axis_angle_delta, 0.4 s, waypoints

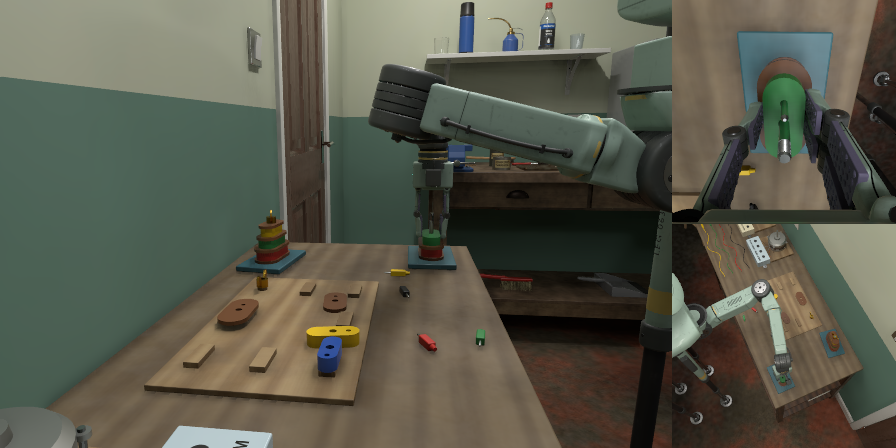R 455 -404 871, 0 0 -100, -99 16 0, 37. Base. Camera 685 650 1098, -2 -98 -20, -100 2 -1

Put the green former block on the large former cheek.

position: 0.0 0.0 -0.3; rotation: 0.03 -0.05 -1.00 0.5; gripper: 5.3
